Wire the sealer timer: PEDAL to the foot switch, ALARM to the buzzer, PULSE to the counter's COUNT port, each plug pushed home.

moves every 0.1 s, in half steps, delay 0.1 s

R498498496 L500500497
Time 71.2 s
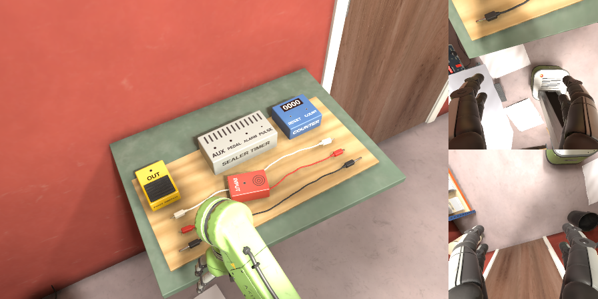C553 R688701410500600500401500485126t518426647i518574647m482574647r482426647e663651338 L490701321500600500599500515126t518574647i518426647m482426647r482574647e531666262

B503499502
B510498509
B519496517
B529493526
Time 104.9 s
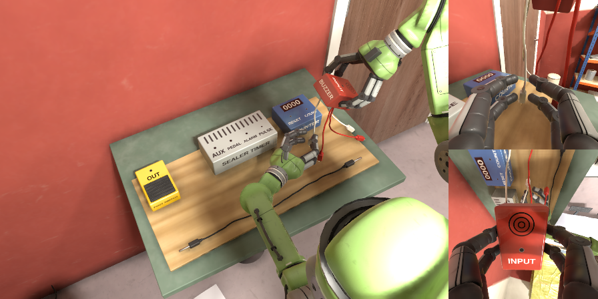C553 R559666419434574492537523410063t519459646i518538646m482537646r482458646e615666364 L544711418562509578578500438016t519516647i518484647m482483647r482516646e531688298

Ri501456484m501457484r502543487
Ri501456484m501457484r502543487
Ri501456484m502457484r502543487
Ri502456484m502457484r502543487
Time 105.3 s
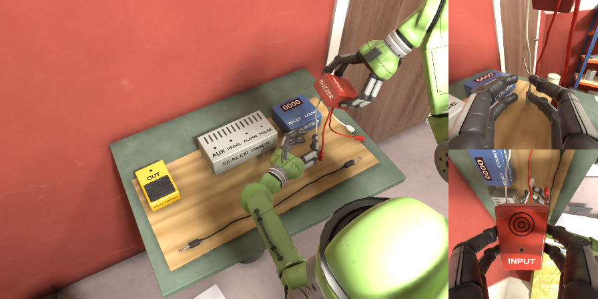C553 R559666419434574492537523410063t519459646i518538646m482537646r482458646e615666364 L544711418562509578578500438016t519516647i518484647m482483647r482516646e531688298

Ri502456484m502457484r502543487
Ri502456484m502457484r502543487
Ri502456484m502457484r502543487
Ri502456484m502457484r502543487
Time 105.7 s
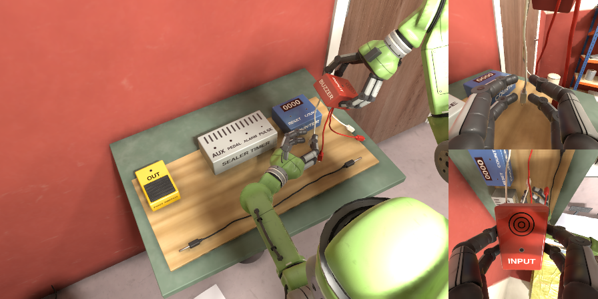C553 R559666419434574492537523410063t519459646i518538646m482537646r482458646e615666364 L544711418562509578578500438016t519516647i518484647m482483647r482516646e531688298

Ri502456484m502457484r502543487
Ri502456484m502457484r502543487
Ri502456484m502457484r502543487
Ri502456484m502457484r502543487
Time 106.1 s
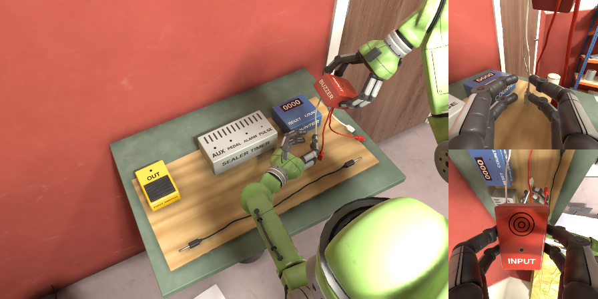C553 R559666419434574492537523410063t519459646i518538646m482537646r482458646e615666364 L544711418562509578578500438016t519516647i518484647m482483647r482516646e531688298

Ri502456484m502457484r502543487
Ri502456484m502457484r502543487
Ri502456484m502457484r502543487
Ri502456484m502457484r502543487
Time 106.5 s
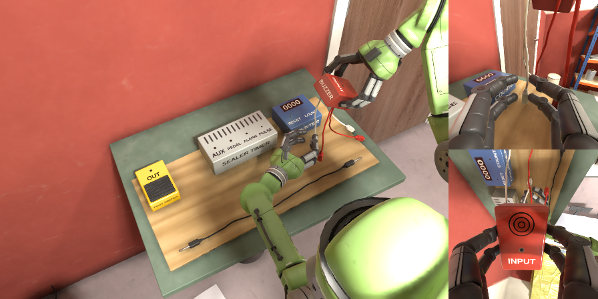C553 R559666419434574492537523410063t519459646i518538646m482537646r482458646e615666364 L544711418562509578578500438016t519516647i518484647m482483647r482516646e531688298

Ri502456484m502457484r502543487
Ri502456484m502457484r502543487
Ri502456484m502457484r502543487
Ri502456484m502457484r502543487
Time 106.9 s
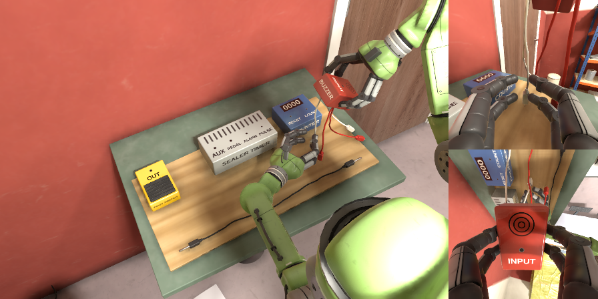C553 R559666419434574492537523410063t519459646i518538646m482537646r482458646e615666364 L544711418562509578578500438016t519516647i518484647m482483647r482516646e531688298

Ri502456484m502457484r502543487
Ri502456484m502457484r502543487
Ri502456484m502457484r502543487
Ri502456484m502457484r502543487
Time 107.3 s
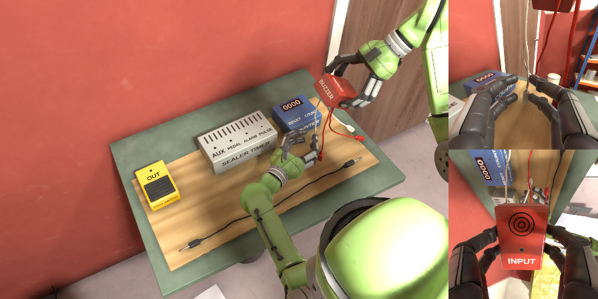C553 R559666419434574492537523410063t519459646i518538646m482537646r482458646e615666364 L544711418562509578578500438016t519516647i518484647m482483647r482516646e531688298

Ri502456484m502457484r502543487
Ri502456484m502457484r502543487
Ri502456484m502457484r502543487
Ri502456484m502457484r502543487
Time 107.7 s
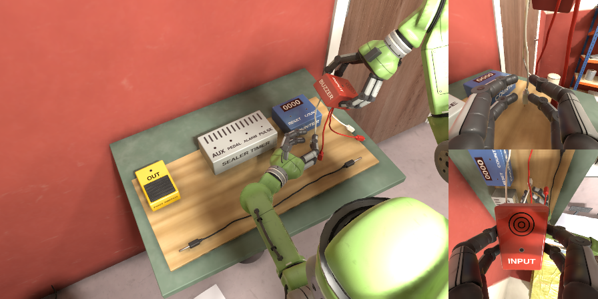C553 R559666419434574492537523410063t519459646i518538646m482537646r482458646e615666364 L544711418562509578578500438016t519516647i518484647m482483647r482516646e531688298

Ri502456484m502457484r502543487
Ri502456484m502457484r502543487
Ri502456484m502457484r502543487
Ri502456484m502457484r502543487
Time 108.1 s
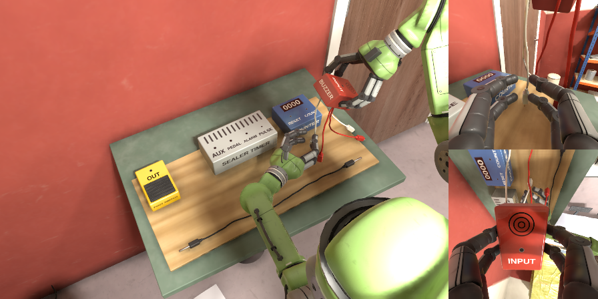C553 R559666419434574492537523410063t519459646i518538646m482537646r482458646e615666364 L544711418562509578578500438016t519516647i518484647m482483647r482516646e531688298

Ri502456484m502457484r502543487
Ri502456484m502457484r502543487
Ri502456484m502457484r502543487
Ri502456484m502457484r502543487
